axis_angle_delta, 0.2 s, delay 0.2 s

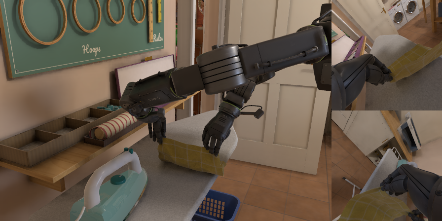R 347 270 990, 27 -8 -96, 6 100 -7, 0, tips 14 37 105, 20 41 105, 6 39 106, -11 38 103, -23 40 92. L 534 271 988, -10 -8 -99, -10 99 -7, 0, tips 14 -36 105, 20 -42 105, 5 -38 105, -11 -38 102, -23 -40 92. Base. Camera 79 1016 1366, 48 -82 -30, -86 -50 0

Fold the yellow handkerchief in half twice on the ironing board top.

right position: 0.4 -3.7 -1.9; rotation: 0.95 -0.03 0.31 16.7; thumb: 0.2 2.4 -1.1; index: -0.5 -1.4 -0.6; middle: -0.2 -0.7 -0.4; ring: 0.0 0.0 0.0; little: 0.0 0.0 0.0
left position: 0.2 -2.8 -1.6; rotation: 0.99 0.11 -0.05 15.9; thumb: 0.2 -2.4 -1.1; index: -0.3 1.2 -0.5; middle: 0.0 0.5 -0.3; ring: 0.0 0.0 0.0; little: 0.0 0.0 0.0
base: 0.0 0.0 0.0
